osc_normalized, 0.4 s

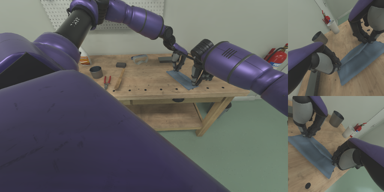R 875 236 28, -3 0 -100, 99 -12 -3, 0, tips 29 78 216, 41 101 217, 10 94 219, -17 75 98, -39 73 89. L 953 450 29, -3 1 -100, -90 44 3, 0, tips 27 -72 218, 42 -90 220, 10 -89 219, -18 -75 98, -39 -74 89. Camera 116 55 589, 50 48 -72, 68 -73 -1

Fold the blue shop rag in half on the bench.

[0.004, -0.008, 0.018, 0.000, 0.000, 0.000, 1.00, 0.000, 0.000, 0.000, 0.000, 0.000, 0.000, 0.000, 0.000, 0.000, 0.000, 0.000, 0.000, 0.000, 0.000, 0.000, -0.001, 0.000, 0.000, 0.000, 0.000, 0.000, 1.00, 0.000, 0.000, 0.000, 0.000, 0.000, 0.000, 0.000, 0.000, 0.000, 0.000, 0.000, 0.000, 0.000, 0.000, 0.000]
